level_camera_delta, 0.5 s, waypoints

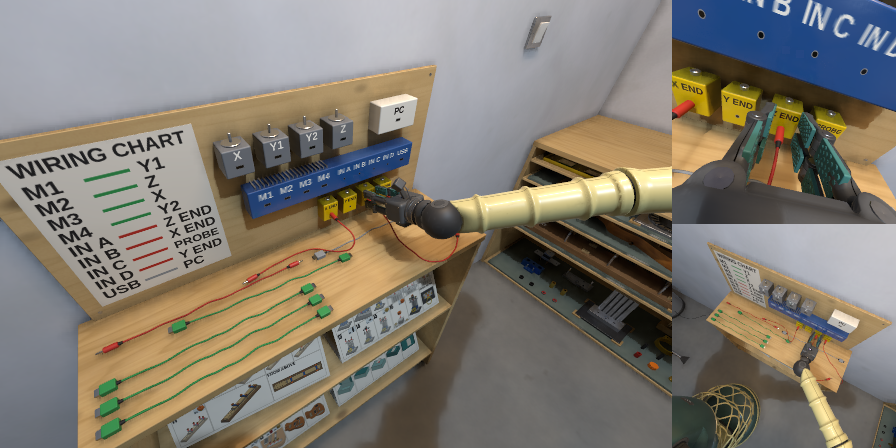R 115 486 699, -52 30 80, 84 -1 55, 32. Camera 1387, 0 64 77, 100 -1 0

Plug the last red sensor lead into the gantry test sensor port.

R516475467497497499500
